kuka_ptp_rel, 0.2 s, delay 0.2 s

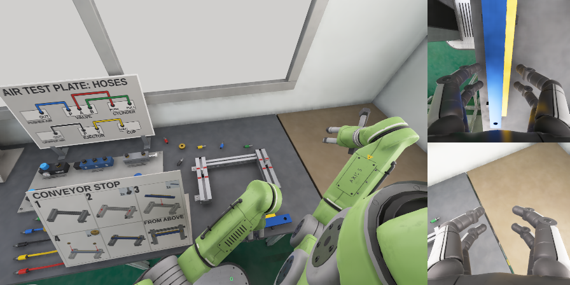R joints 52 -6 46 96 154 121 -148, 444 -556 220, 57 -30 -76, -47 -88 0, 48, tips 18 -32 147, 18 32 147, -18 32 147, -18 -32 147. L joints -63 -1 37 74 125 141 7, 271 -182 23, 0 1 -100, 100 -3 0, 60, tips 18 38 146, 18 -38 147, -18 -38 147, -18 38 147. Torso joints 726. Base. Camera 106 -18 746, 61 -13 -78, -20 -98 0

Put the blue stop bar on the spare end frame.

R: GRIP(47.8)
L: PTP_REL {A1 0.02, A2 0.08, A3 -0.12, A4 -0.03, A5 0.07, A6 -0.06, A7 0.29}
L: GRIP(47.0)
L: SET_thumb({thumb_x 0.0, thumb_y -2.3, thumb_z 0.0})
L: SET_index({index_x 0.0, index_y 2.1, index_z 0.6})
L: SET_middle({middle_x 0.0, middle_y 1.8, middle_z 0.0})
L: SET_ring({ring_x 0.0, ring_y -1.8, ring_z 0.0})
